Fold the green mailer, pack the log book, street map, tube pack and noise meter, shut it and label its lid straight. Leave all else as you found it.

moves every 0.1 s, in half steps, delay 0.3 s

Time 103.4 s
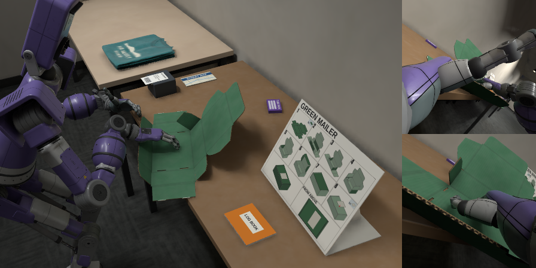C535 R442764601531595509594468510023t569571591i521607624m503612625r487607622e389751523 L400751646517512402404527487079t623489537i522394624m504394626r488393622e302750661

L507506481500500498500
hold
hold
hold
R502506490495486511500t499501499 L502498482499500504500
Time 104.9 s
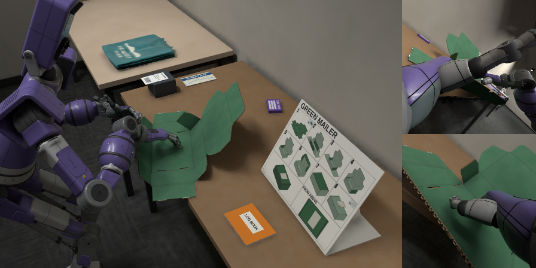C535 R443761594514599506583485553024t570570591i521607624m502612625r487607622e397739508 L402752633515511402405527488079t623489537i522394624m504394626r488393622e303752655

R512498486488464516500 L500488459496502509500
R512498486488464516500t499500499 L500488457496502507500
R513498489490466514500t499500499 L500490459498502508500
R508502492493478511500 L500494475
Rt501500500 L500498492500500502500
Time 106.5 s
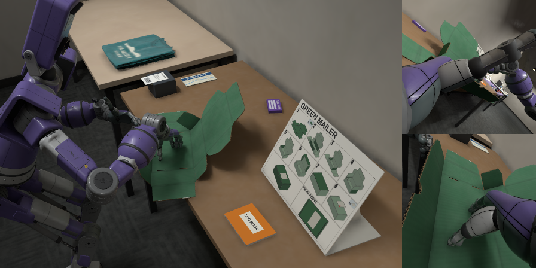C535 R450758587500600497534503594081t527504627i521602625m505597624r487603622e407723502 L402749620512510401402518490079t623489537i522394624m504394626r488393622e300752653

R518512492496462499500m499507501
R520512493496462499500t499500500m498508502
R517512496494466499500m498508501
R511512497494478501500m497509501
Rm497508500
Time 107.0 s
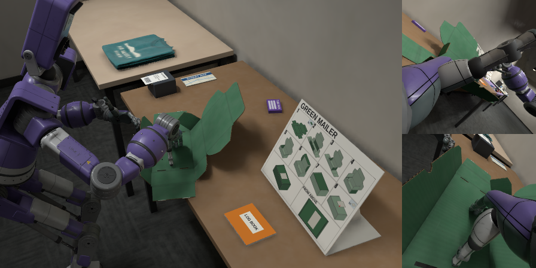C535 R454758585503600497504503600096t516488623i521604625m506600625r487607622e410720504 L402749620512510401402518490079t623489537i522394624m504394626r488393622e300751653

Rm496509500
Rm497508499
Rm497506499
L510502500
L520502501
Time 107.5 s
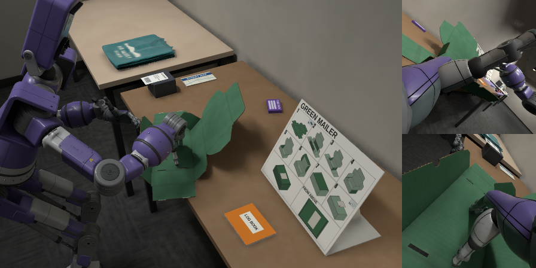C535 R456758584504600498488503599096t515488623i521604625m504607626r487607622e413719507 L402749620512510401402518490079t623489537i522394624m504394626r488393622e300751653

Rm499501500 L528492503498500508500
L528482503496500516500
Rm499499501 L530476503495500519500
L533474502497500520500
Rm500498501 L534478502497498520500
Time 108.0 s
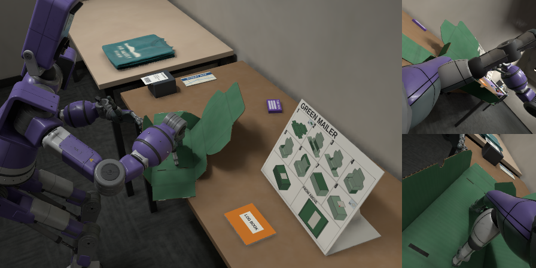C535 R456758584504600498488503599096t515488623i521604625m503610625r487607622e413719507 L406748620512509401402514490079t623489537i522394624m504395626r488393622e303753655

L534482502497498520500
Rm501496501 L533486502497496520500
L533488502497496520500
Rm501495502 L533490502497496520500
Rm502495502 L534494502497496520500
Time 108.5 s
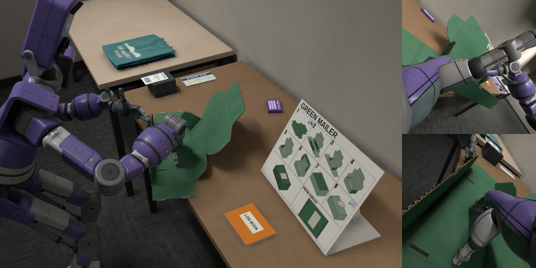C535 R456758584504600498488503599096t515488623i521604625m502610624r487607622e413719507 L414742620510508401401495489078t623489537i522394624m504396626r488393622e311753665

Rm502494502 L534496502497496520500
L533500502498496518500
Rm503493502 L531502501500496516500
L529504499501496515500m500497499
Rm503492502 L527506498499498512500m500498499r500497499
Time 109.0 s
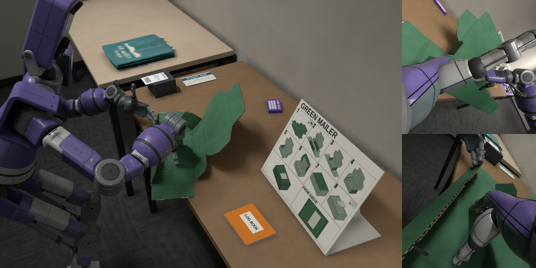C535 R456758584504600498488503599096t515488623i521604625m502609625r487607622e413719507 L423740621512507401404477486078t623489537i522394624m504397626r488394622e320753671

R499512498 L523508499500498510500m500500499r500496498
Rm503492502 L515508499499500506500m500501500r500495498
Rm503491502 L506506499500500502500m500498500r499495499
Lr499495499
Rm503492502 L502504499
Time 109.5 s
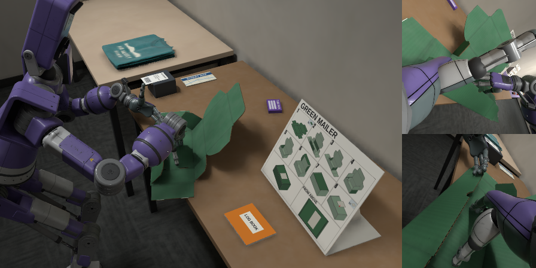C535 R457758585504600498488503599096t515488623i521604625m503608625r487607622e413719508 L429741621514508401407466484078t623489537i522394624m504396625r488398623e328754673

hold
L508504500500502510500
Rm503491502 L515502499500502518500
L521504499498500524500
L521506499498500524500
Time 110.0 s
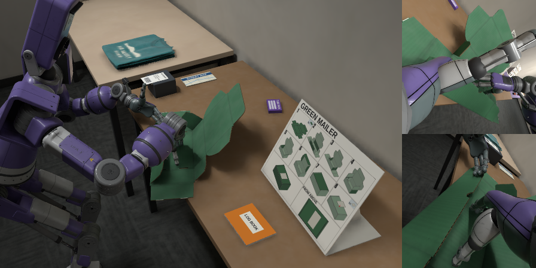C535 R457758585505600498489503599096t515488623i521604625m504607625r487607622e413719508 L429741621514508401408465484078t623489537i522394624m504395626r489398623e329754673

L519508498498502524500
L516510500499502520500
Rm502495501 L513512499499502514500r498495499
Lr498495499
Lr498494498
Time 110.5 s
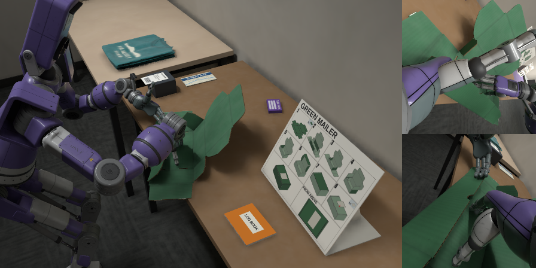C535 R457758585505600498489503599096t515488623i521604625m504604626r487607622e413719508 L433740621513510401416448484077t623489537i522394624m506399626r489398623e337753676

Rm503496501 Lr498494498
Rm503497501 L502514499498504501500
L492514498499504489500
Rm503498501 L482516498498504475500
L474516498498504467500
R497512497 L471512501498504465500m499497499
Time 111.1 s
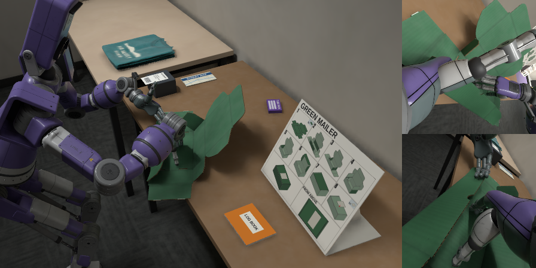C535 R457758585505600498489503599096t515488623i521604625m504604625r487607622e413719508 L434740621513511401417447483076t623489537i522394624m506400627r489399623e339753677

Rm502498502 L476502506499512471500m499500500
Rm502499502 L483492512501518480500
L480492514502516482500
L471498509500510482500m500498500
Rm501500501 L468504504501506480500
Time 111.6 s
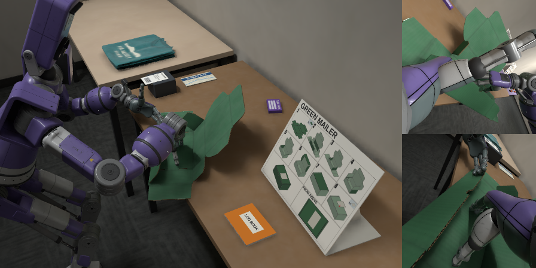C535 R457758584505600498489503599096t515488623i521604625m505605626r487607622e413719508 L427741621510508401405471489078t623489537i522394624m504396626r488396622e328754673

Rm501500500 L468506503501504480500
L471510501501504480500m500498499
Rm501500500 L472512503500504482500
Rm501501501 L477514511499502485500
Rm501501501 L479514519501502488500
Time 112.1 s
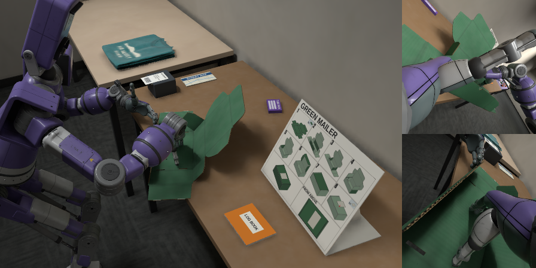C535 R457758584504600498489503599096t515488623i521604625m504605626r487607622e413719507 L420741623504508400401489495078t623489537i522394624m504395626r487393621e322753673

L480516522500502490500
L482516524500502490500
L485518537501500494500
L489520551502498499500
Rm501502500 L492524558504498499500
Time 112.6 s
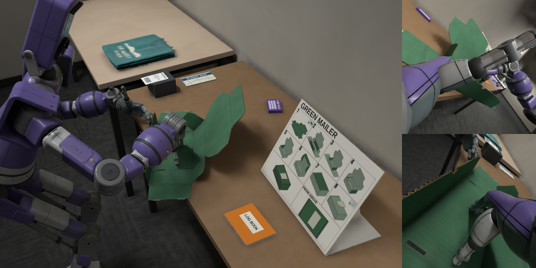C535 R457758584504600498488503599096t515488623i521604625m504605625r487607622e413719507 L414744627503508400400501497079t623489537i522394624m504394625r487393621e315753668

L493522552504498499500
L496514532
hold
L502502500
Rm501502501
